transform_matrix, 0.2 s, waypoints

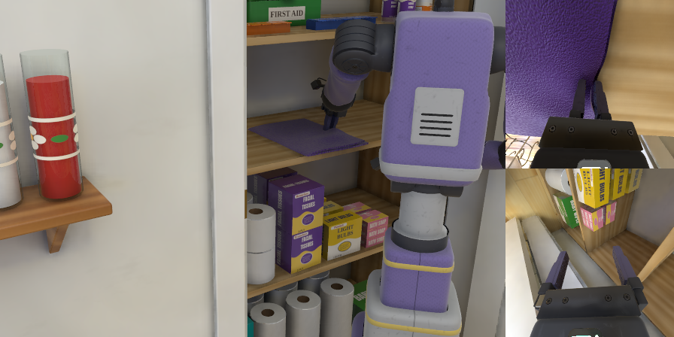R 303 46 820, 52 27 -81, 58 58 56, 68. L 475 243 902, 15 20 -97, 65 -76 -5, 12. Camera -1143 121 1357, 92 20 -34, 22 -98 0
right matrix: -0.626 0.585 0.516 0.303 0.766 0.585 0.266 0.046 -0.146 0.562 -0.814 0.820; gripper: 0.068
left matrix: 0.746 0.649 0.151 0.475 0.620 -0.759 0.199 0.243 0.243 -0.055 -0.968 0.902; gripper: 0.012

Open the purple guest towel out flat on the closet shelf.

right matrix: -0.626 0.585 0.516 0.304 0.766 0.585 0.266 0.046 -0.147 0.562 -0.814 0.820
left matrix: 0.746 0.650 0.148 0.475 0.621 -0.758 0.198 0.244 0.241 -0.056 -0.969 0.900; gripper: 0.002
